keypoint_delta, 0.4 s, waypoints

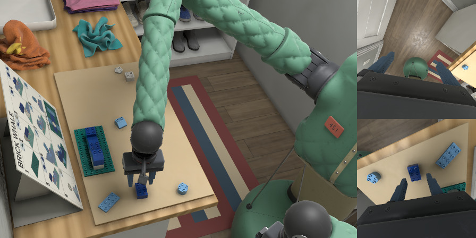R 38 1067 722, 0 100 0, -97 0 -24, 50. L 343 894 397, 0 100 0, -65 0 76, 110. Camera 1134, 10 73 68, 99 -14 0

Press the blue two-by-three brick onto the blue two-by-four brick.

R504504498500499499500500499 L500499501500501500500501500
